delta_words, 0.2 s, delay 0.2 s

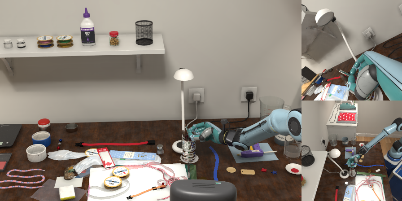R 157 1003 1668, -96 29 3, 3 0 100, 0, tips 20 44 128, 22 65 130, 8 54 75, -12 51 67, -26 49 60. Camera 1130, -1 44 90, 100 1 0

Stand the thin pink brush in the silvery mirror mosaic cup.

R right 20 up 18 tipaway 0 open 7t500493500i499510500m500499507r500498508l500498504
